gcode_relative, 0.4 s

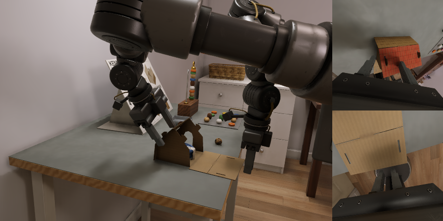R 286 42 3, 4 0 -100, 13 -99 0, 19. L 503 148 88, -30 -46 -83, 7 -88 46, 65. Camera 112 774 346, 51 -82 -25, -84 -54 4

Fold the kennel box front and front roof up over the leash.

T1 G91 G1 X5.6 Y0.4 Z1.2
T2 G91 G1 X0.0 Y0.1 Z-2.8 A0.0 B0.0 C0.0 S65.0
